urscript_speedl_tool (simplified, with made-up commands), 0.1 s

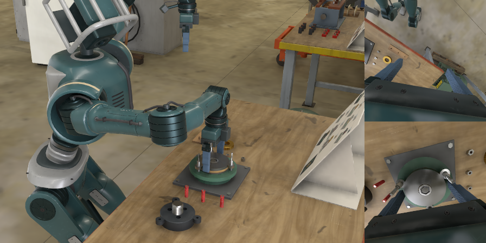R 111 757 1292, 0 100 0, 41 0 91, 110. L 24 528 1747, 0 100 0, 4 0 100, 110. Base. Camera 822, 1 44 90, 100 -2 0

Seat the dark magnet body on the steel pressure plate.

right: speedl(in_tool([0.004, -0.013, -0.076, 0.00, 0.00, 0.00]), a=5)
right: rq_move(0)
left: speedl(in_tool([0.000, 0.000, 0.000, 0.00, 0.00, 0.00]), a=5)
left: rq_move(0)
set_base([0.000, 0.000, 0.00])
